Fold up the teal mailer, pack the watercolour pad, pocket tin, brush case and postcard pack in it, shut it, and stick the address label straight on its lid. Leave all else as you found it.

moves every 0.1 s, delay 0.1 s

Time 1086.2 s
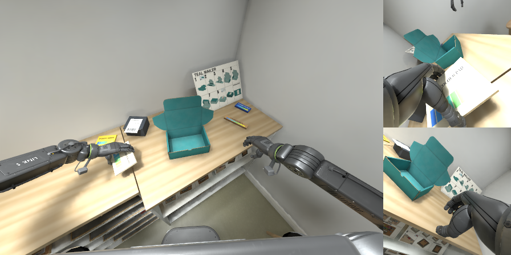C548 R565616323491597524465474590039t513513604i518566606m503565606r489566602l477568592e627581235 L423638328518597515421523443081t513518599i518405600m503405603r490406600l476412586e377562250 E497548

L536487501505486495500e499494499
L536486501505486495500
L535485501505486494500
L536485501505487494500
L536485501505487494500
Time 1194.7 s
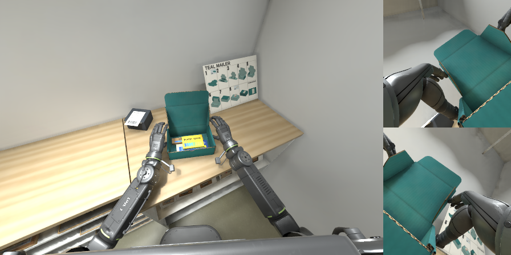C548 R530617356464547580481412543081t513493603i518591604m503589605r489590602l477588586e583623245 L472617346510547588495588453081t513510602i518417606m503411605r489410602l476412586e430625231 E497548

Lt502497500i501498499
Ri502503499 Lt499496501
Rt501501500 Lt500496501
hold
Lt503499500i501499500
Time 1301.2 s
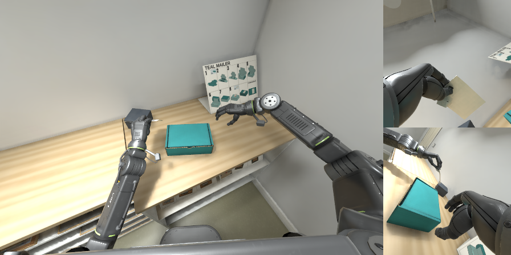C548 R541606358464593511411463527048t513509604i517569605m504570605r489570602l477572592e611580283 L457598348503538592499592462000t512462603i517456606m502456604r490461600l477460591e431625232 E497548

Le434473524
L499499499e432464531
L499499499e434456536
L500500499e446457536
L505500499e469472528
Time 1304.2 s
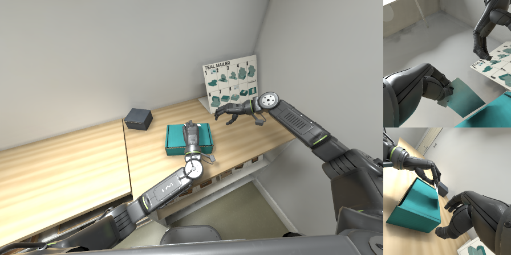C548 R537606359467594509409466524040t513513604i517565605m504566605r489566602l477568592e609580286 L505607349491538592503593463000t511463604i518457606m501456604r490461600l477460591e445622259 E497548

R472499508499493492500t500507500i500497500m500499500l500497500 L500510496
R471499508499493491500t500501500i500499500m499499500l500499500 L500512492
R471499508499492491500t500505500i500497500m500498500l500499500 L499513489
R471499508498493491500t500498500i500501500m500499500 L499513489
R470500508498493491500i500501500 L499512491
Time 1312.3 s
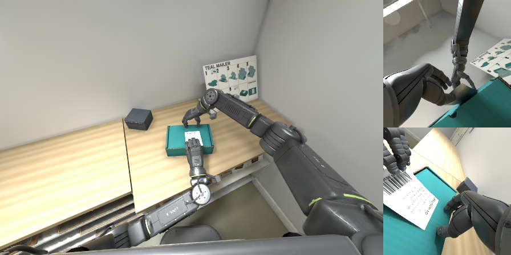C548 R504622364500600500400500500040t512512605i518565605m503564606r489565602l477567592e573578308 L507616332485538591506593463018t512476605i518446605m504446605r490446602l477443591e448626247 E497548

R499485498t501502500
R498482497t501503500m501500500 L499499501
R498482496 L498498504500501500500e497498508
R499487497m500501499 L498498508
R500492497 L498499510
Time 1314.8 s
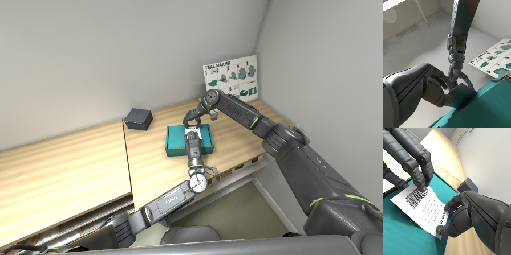C548 R504622362500600500400500501038t513514604i518564605m503564605r489565602l477567592e574579307 L506616341487537592505593463018t513477604i518446605m504446605r490446602l477443591e447625253 E497548

L500500500497500499500
Rm500500501 L500502501491500499500t500499500
Ri500499500 L500503503486501498500
L500504503483501498500
L500504503482500498500
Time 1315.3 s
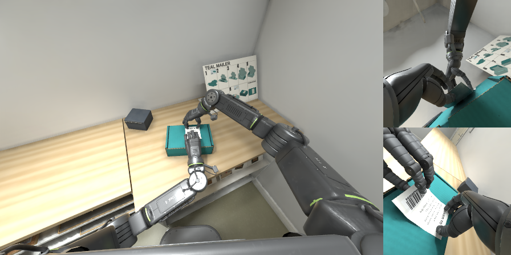C548 R504622362500600500400500501037t513514604i518564605m503564605r489565602l477567592e574579308 L506617342489549587506587452018t512476604i518446605m504446605r490446602l477443591e448625252 E497548

Rt500501500 L499504504482500497500
R500501498 L500503503485500498500t501500500
R501494496i500500501 L500502502490500499500
R501490491t500502500m501501501 L500501501
R501490484t500501500m501501501 Lt501502501
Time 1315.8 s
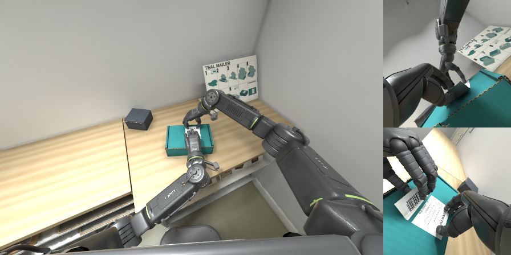C549 R505621361500600500400500501037t512515604i518564606m503564606r489565602l477567592e575579307 L506619342490564576508577436016t512474604i518446605m504446605r490446602l477443591e452625251 E497548

R501495482e514499496
R500502486t500499500i500500499
R500508492m499499499
R499510497 L499500499
R500509498
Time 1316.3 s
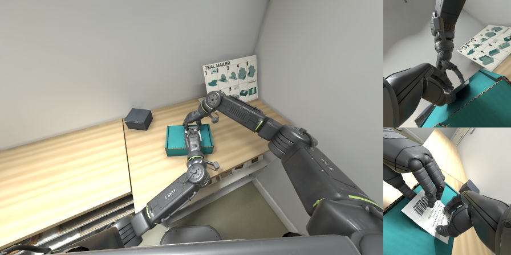C549 R505622357500600500400500501037t512514604i518564605m503564605r489565602l477567592e579579306 L506619342490564576508576436018t513476605i518446605m504446605r490446602l477443591e452625251 E497548

R500506499
Rm500501501
R500504499
R500500498m501501501
R500492496
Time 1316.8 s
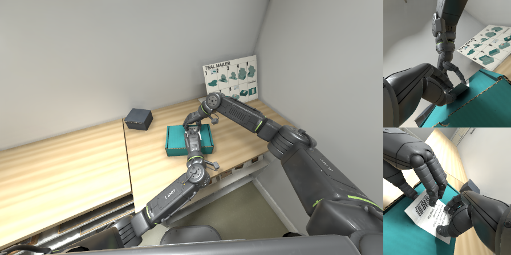C548 R505622357500600500400500501037t512514604i517564605m503564605r489565602l477567592e579579306 L506619342490564576508577436018t513476605i518446605m504446605r490446602l477443591e451625251 E497548

R500488491t501500500i500500501
R501488484
R501493482
R501500487
R500504493
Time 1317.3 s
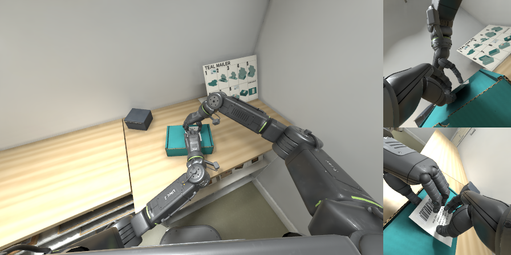C548 R505619352500600500400500501037t513514604i517564606m504565606r489565602l477567592e582579304 L506619342490564576508577436018t513476605i518446605m504446605r490446602l477443591e451625251 E497548

R500507497
R500508498i500500499
R500509498
R500507498
hold
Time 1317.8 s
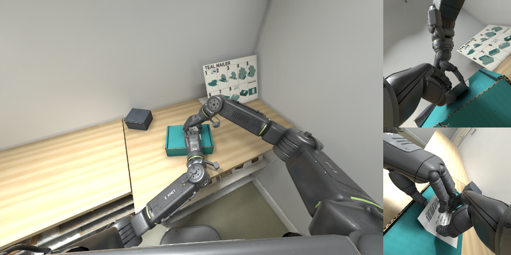C548 R505622352500600500400500501037t513514604i517564605m504564605r489565602l477567592e582581304 L506619342490564576508577436018t513476605i518446605m504446605r490446602l477443591e451625251 E497548

hold
R500503499
hold
Rt499500500
Rm499500500
hold
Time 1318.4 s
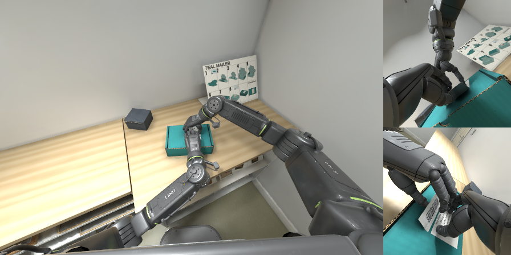C548 R505622352500600500400500501037t513514604i517564605m504564605r489565602l477567592e582581304 L506619342490564576508577436018t513476605i518446605m504446605r490446602l477443591e451625251 E497548

Rm499500501
Rm500500501
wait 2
L499499500
Rt500501501m500500502 L498499500
hold
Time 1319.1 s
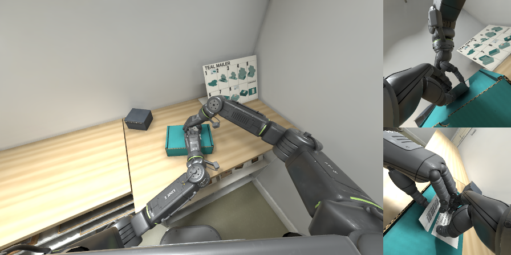C548 R505622352500600500400500501037t513514604i517564605m503564605r489565602l477567592e582581304 L506619342490564576508577436018t513476605i518446605m504446605r490446602l477443591e451625251 E497548

hold
Rt500501500
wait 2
Rt500501499 L500500498499500500500
hold
L499500497498500499500
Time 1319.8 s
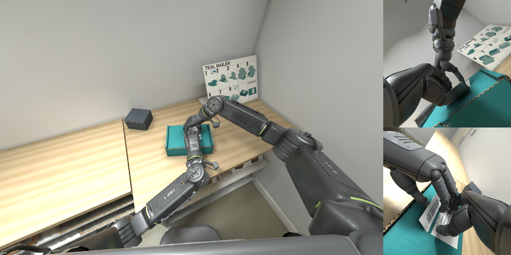C548 R505622352500600500400500500036t513515604i517564605m503564605r489565602l477567592e582581304 L506619342490565575508576436018t513476605i518446605m504446605r490446602l477443591e451625251 E497548

Rt500499500m501501501 L499500497498500499500
L499500497498500499500
L500501497498500500500
Rm500502500 L500501497498500500500
L500500497498500500500
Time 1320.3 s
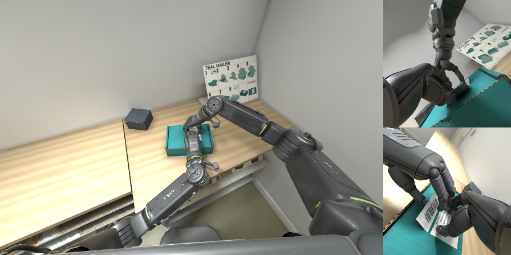C548 R505622352500600500400499501036t513515604i517564605m504564605r489565602l477567592e582581304 L506619341490567573509574433018t513476605i518446605m504446605r490446602l477443591e452626250 E497548

Rm500502501 L500500498498500500500
hold
hold
hold
L499500498
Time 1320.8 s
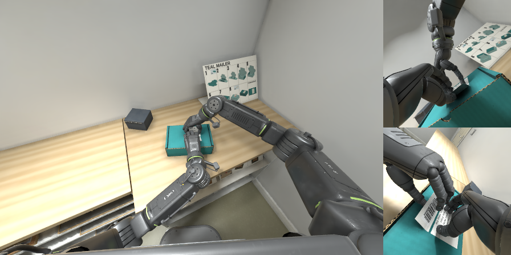C548 R505622352500600500400500501036t513515604i517564605m504564605r489565602l477567592e582581304 L506619341490568572509573432018t513476605i518446605m504446605r490446602l477443591e452626250 E497548

L499500496
Rt500499500 L499500495499500500500
L500499495
L500499496498500499500
L500500496
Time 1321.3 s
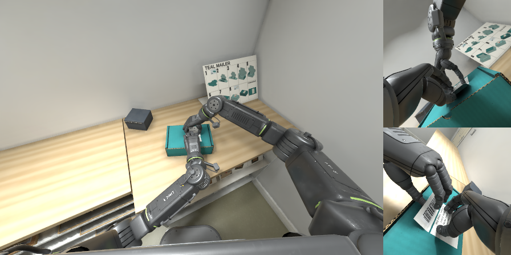C548 R505622352500600500400500501036t513515604i517564605m504564605r489565602l477567592e582581304 L506619339491569571509572431018t513476605i518446605m504446605r490446602l477443591e452626249 E497548

Rm500502502 L499500496
L499500495499500500500
L499500495
L500500495499500500500
Le499500502
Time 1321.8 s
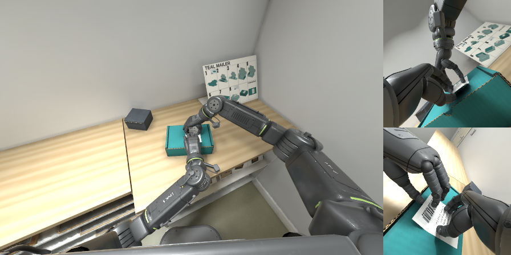C548 R505622352500600500400500501037t512514604i517564605m504564605r489565602l477567592e582581304 L506620338491570570509571430018t513476605i518446605m504446605r490446602l477443591e452626248 E497548

Rm499502501
hold
hold
hold
L500495495
L500490491
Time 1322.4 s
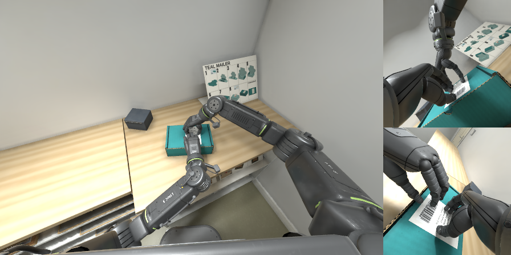C548 R505622352500600500400500500037t512514604i517564605m503564605r489565602l477567592e582581304 L506619337491571570509571430018t513476605i518446605m504446605r490446602l477443591e451626249 E497548

L501486488
R500502499m500502501 L499485487
R500496498m501502502 L487486490
R500491495 L473488493
R500490486 L462488494
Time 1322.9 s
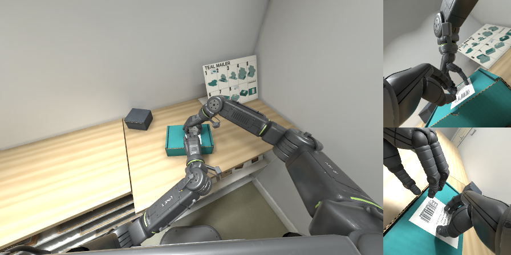C548 R505622351500600500400500501038t512514604i517564605m503565606r489565602l477567592e583580304 L504614333491571570509571430018t513476605i518446605m504446605r490446602l477443591e449626246 E497548

R500493478m500500499 L457488493
R500499480m500498498 L455487493e471499485
R500505488 L456487493e479500477
R500509495 L456487494e484500474
R500510498 L457488494
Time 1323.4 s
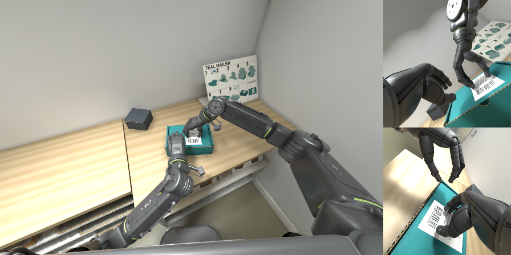C548 R506621346500600500400500501037t512514604i517564605m504564605r489565602l477567592e586581302 L488609331491571570509570430018t513476605i518446605m504446605r490446602l477443591e439627239 E497548

R500508499 L458491494501503500500
L459494494501507500500
L459497495502509500500
R500502498t500501500 L460499495502511500500
R500497497m499501501 L461499495502511500500
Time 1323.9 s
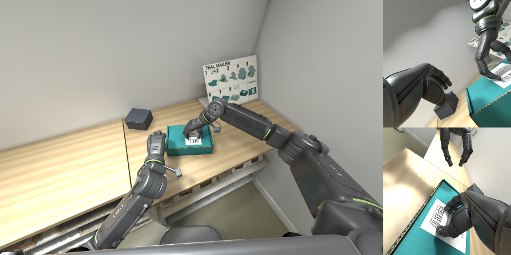C548 R506623346500600500400500501037t512514604i517564605m504564604r489565602l477567592e586582302 L471607329497570571504571430018t513476605i518446605m504446605r490446602l477443591e421622232 E497548

R501492494e504494501 L462500495501512500500
R501491487 L462499495502511500500
R502493481 L461498494502511500500e445454481
R501499483 L461498493502511500500
R501505489m501499500 L461498494502512500500
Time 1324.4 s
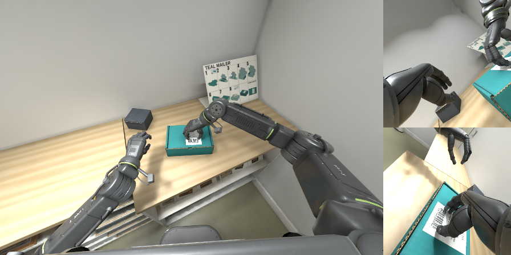C548 R506621341500600500400500501037t512515604i517564605m503565605r489565602l477567592e589581301 L454607327510568573492573432018t513476605i518446605m504446605r490446602l477443591e398606224 E497548

R501509496 L462499495501512500500
R501509499 L464500496501511500500
R501507499 L474499497501508500500
R501504499
hold
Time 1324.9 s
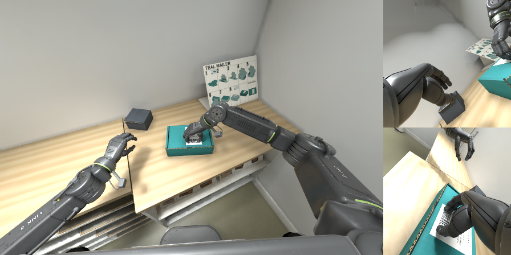C548 R506623341500600500400500501036t512515604i517564605m504563605r489565602l477567592e590582300 L442607326520567571483574435018t513476605i518446605m504446605r490446602l477443591e388592217 E497548

R502502499m500501501
R502496500t501500500m500502501
R501490500
R501489500
hold
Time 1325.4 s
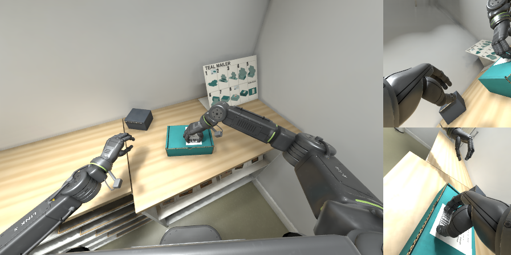C548 R506622341500600500400500501037t513515604i517564605m504565606r489565602l477567592e590581300 L441607326520567571483574435018t513476605i518446605m504446605r490446602l477443591e388592216 E497548

Rm500499499
hold
hold
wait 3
R502499498 L501499498
hold
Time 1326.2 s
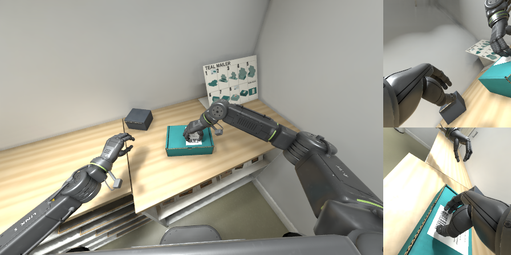C548 R506620341500600500400500501036t513515604i517564605m504564605r489565602l477567592e590581300 L441607325520567572483574435018t513476605i518446605m504446605r490446602l477443591e388592216 E497548

L502499498
R501500499
L501500498
hold
hold
Rt500505500i500495500m500495500r500494500l500496500
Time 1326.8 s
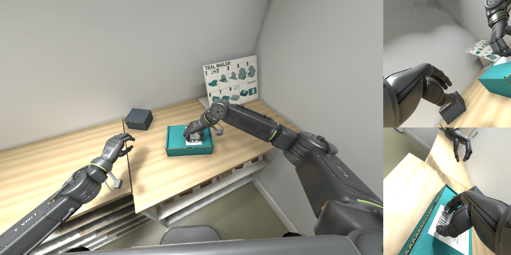C548 R507620340500600500400500501036t513515604i517564605m504564605r489565602l477567592e590581300 L442607325520567572483574435018t513476605i518446605m504446605r490446602l477443591e388592216 E497548

R501500498t500511500i500490500m500490500r500488500l500490500
R501501498t500511500i500489500m500489500r500487500l500489500
R500502498t500511500i500489500m500489500r500489500l500489500
R500502498t500502499i500499500m499500500r500496499l500494500
R500502498t501512496i500494498m500498499r500496499l500495500
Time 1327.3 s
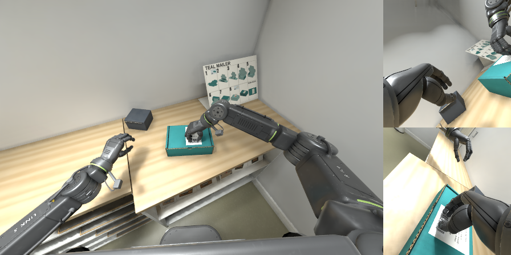C548 R506621340500600500400500501011t513527604i517551605m503551605r489551602l477553592e590581300 L442607325520567572483574435018t513476605i518446605m504446605r490446602l477443591e388592216 E497548

R500503498t499502500i500497500m500497500
R501505498t499500501i500497501m500496501
R501507499t499498502i500499501m500497501
R501508499t501506498i500497499m500498499
Rt502519493i500490496m500495498
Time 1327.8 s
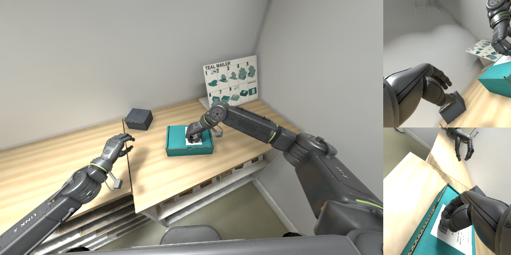C548 R506623340500600500400500501005t513531604i517548605m503548605r489548602l477551592e590582300 L442607325520567572483574435018t513476605i518446605m504446605r490446602l477443591e388592216 E497548

R501503499t501500500i500499500m500500501
R501496501t500499500i500499500m500500501
R501489504t501502500i500498500m500500501
R500489513t499496502i500503501m500503501
R499492520m500502501
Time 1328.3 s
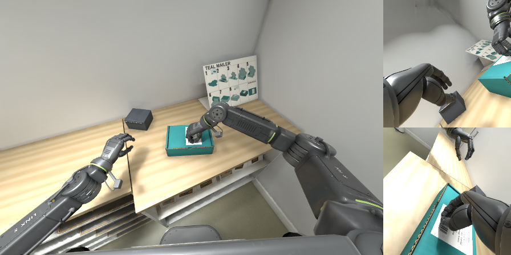C548 R506621341500600500400500500000t513536603i518546605m503547605r489548602l477551592e589581300 L442607325520567572483574435018t513476605i518446605m504446605r490446602l477443591e388592216 E497548

R499499517
R500504510
R501507503t500499500
R501508500 L501499499
R501506498
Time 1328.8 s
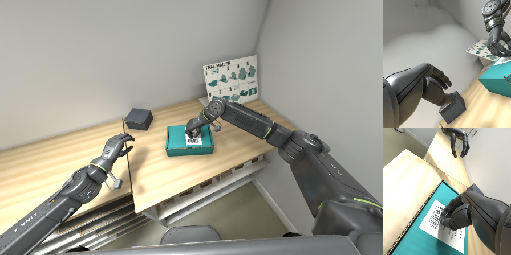C548 R506622346500600500400500501005t512531605i518548605m503549606r489548602l477551592e587581302 L442607325520567572483574435018t513476605i518446605m504446605r490446602l477443591e388592215 E497548

hold
R501497500
R501491503
R500491511
R500494517
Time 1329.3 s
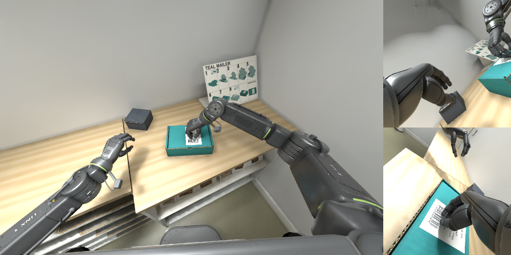C548 R506622347500600500400500501005t512530604i518548605m503549606r489548602l477551592e586581302 L442607325520567572483574435018t513476605i518446605m504446605r490446602l477443591e388592216 E497548

R500500515
R500504509
R501507503
R501507500
R502506499
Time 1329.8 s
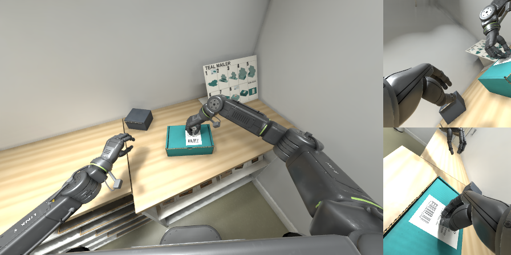C548 R506622351500600500400500500005t512530604i518548605m503548605r489548602l477551592e583581303 L442607325520567572483574435018t513476605i518446605m504446605r490446602l477443591e388592216 E497548

R502503499
R502498501
R501492503
R501492511
R500494517
